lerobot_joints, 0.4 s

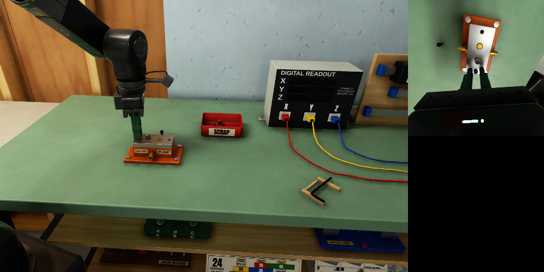R joints 1 26 102 0 53 58, 455 -75 67, 0 0 -100, -86 -51 0, 15. Torso joints 439. Camera -69 -455 415, 82 30 -49, 35 -94 2
{"j1.pos": 1.3, "j2.pos": 25.5, "j3.pos": 101.8, "j4.pos": -0.2, "j5.pos": 52.6, "j6.pos": 58.0, "grip.pos": 14, "t1.pos": 439.3}

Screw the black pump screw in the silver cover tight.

{"j1.pos": 1.3, "j2.pos": 25.6, "j3.pos": 101.9, "j4.pos": -0.1, "j5.pos": 52.5, "j6.pos": 2.9, "grip.pos": 14, "t1.pos": 439.3}
